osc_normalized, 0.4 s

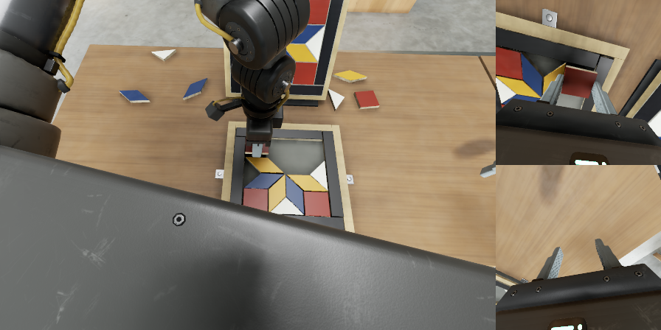R 380 -450 88, 0 1 -100, -39 -92 0, 62. L 371 58 50, 0 1 -100, 98 21 0, 54. Base. Head 14 66. Camera 108 14 507, 39 10 -91, 24 -97 0

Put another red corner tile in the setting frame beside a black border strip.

[0.000, 0.000, 0.000, 0.000, 0.000, 0.000, -0.13, 0.000, -0.005, -0.032, 0.000, 0.000, 0.000, 0.09, 0.000, 0.000, 0.000, 0.000, 0.000]
